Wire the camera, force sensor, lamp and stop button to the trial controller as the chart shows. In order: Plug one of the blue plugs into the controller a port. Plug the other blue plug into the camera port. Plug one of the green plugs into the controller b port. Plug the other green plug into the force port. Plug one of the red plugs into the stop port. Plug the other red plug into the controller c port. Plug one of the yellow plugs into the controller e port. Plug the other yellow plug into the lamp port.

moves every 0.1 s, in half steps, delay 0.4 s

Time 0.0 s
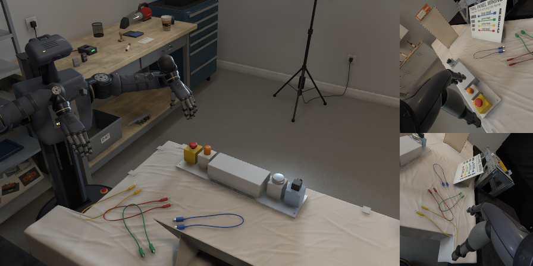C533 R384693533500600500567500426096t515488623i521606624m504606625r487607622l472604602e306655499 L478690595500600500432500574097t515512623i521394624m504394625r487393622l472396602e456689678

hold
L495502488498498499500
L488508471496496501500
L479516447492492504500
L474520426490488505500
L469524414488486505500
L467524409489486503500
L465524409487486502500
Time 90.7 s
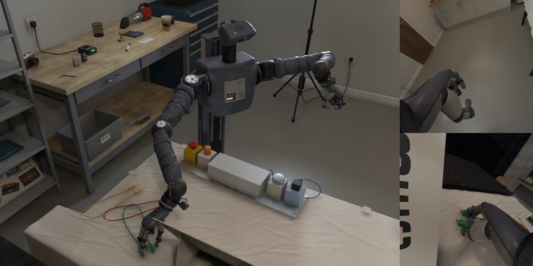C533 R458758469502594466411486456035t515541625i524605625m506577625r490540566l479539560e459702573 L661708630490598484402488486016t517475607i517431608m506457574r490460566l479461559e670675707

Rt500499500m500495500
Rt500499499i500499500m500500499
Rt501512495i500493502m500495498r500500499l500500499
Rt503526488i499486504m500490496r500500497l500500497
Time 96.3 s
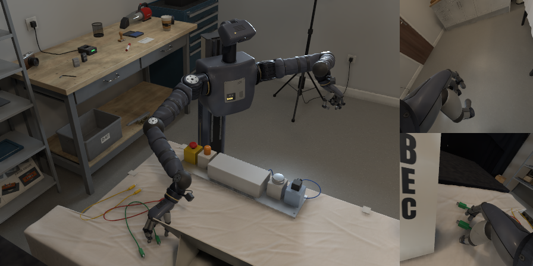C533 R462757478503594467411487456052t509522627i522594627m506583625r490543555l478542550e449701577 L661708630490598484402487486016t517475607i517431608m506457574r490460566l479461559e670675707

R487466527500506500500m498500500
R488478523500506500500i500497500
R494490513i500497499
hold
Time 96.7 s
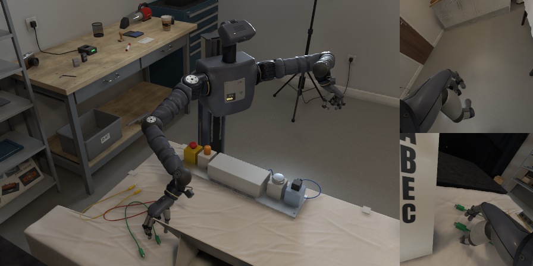C533 R462752480501594467411486457050t508522627i522591627m506583625r490543555l478542550e448699578 L661708630490598484402488486016t517475607i517431608m506457574r490460566l479461559e670675707

Ri500497499
Ri500497499
Rt502492500i500503500m500504500r500499502l501499502
Rt504482500i501507500m501510500r500498506l501497503
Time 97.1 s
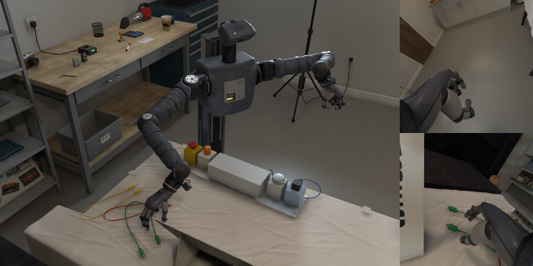C533 R460748484500594466410485460048t508522627i521585626m505583625r490543555l478542550e443697580 L661708630490598484402488486016t517475607i517431608m506457574r490460566l479461559e670675707

Rt505474498i502510500m501514500r500499505l500498504
Rt505476497i502518499m501518500r500499503l500500505
Rt504483497m501514500r500498504l500499505
Rt502490498l501499504
Ri500502499l501499503
Rt500497499r500500502
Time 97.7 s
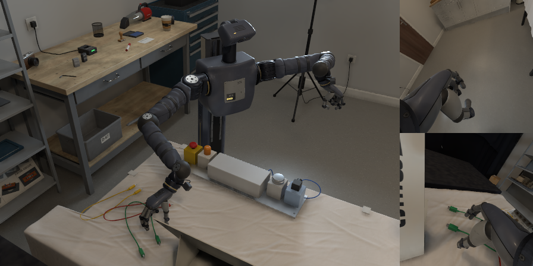C533 R460748484500594466410486460070t511506627i522590626m505592625r490541560l478540553e443697580 L661708630490598484402488486016t517475607i517431608m506457574r490460566l479461559e670675707

hold
hold
Rr500501501
Rr500501501
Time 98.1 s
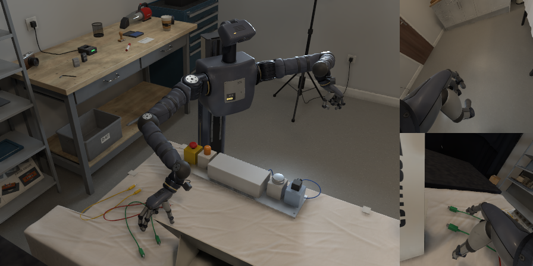C533 R460748484500594466410486460096t515490623i523604625m506606626r490539564l479539558e443697580 L661708630490598484402488486016t517475607i517431608m506457574r490460566l479461559e670675707

hold
Rt502508502i498507498m498494500
Rt504519502i499502499m498484501
Rt505531504m498484501
Rt504533502m499485500
Rt502526500m500490499
Rt502523498
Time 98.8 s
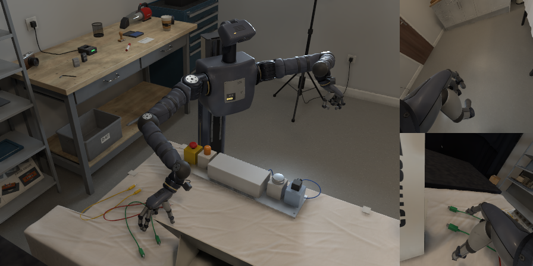C533 R460748484500594466410486460096t515488623i523601626m506606626r490540566l479539559e443697580 L661708630490598484402488486016t517475607i517431608m506457574r490460566l479461559e670675707

hold
hold
hold
hold
